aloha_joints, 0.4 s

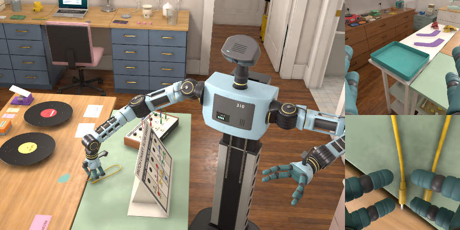R joints 35 60 -46 46 77 -68 -94, 423 -596 7, 0 0 -100, 32 95 0, 16, tips 19 -16 109, 19 16 109, -19 16 109, -19 -16 109. L joints 73 99 -66 120 -61 15 -114, 545 328 471, 88 -45 -15, -45 -89 0, 112, tips 19 66 131, 19 -66 131, -19 -66 131, -19 66 131. Torso joints 772. Base. Camera 1577 447 1374, -75 -39 -54, -47 88 2
[1.275, 1.732, -1.155, 2.087, -1.057, 0.257, -1.983, 1.00, 0.019, 0.066, 0.131, 0.019, -0.066, 0.131, -0.019, -0.066, 0.131, -0.019, 0.066, 0.131, 0.608, 1.054, -0.807, 0.794, 1.350, -1.191, -1.639, 0.14, 0.019, -0.016, 0.109, 0.019, 0.016, 0.109, -0.019, 0.016, 0.109, -0.019, -0.016, 0.109, 0.772, 0.000, 0.000, 0.000]

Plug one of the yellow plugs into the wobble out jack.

[1.275, 1.732, -1.155, 2.087, -1.057, 0.256, -1.983, 1.00, 0.019, 0.066, 0.131, 0.019, -0.066, 0.131, -0.019, -0.066, 0.131, -0.019, 0.066, 0.131, 0.616, 1.007, -0.811, 0.725, 1.334, -1.160, -1.668, 0.15, 0.019, -0.016, 0.109, 0.019, 0.016, 0.109, -0.019, 0.016, 0.109, -0.019, -0.016, 0.109, 0.772, 0.000, 0.000, 0.001]
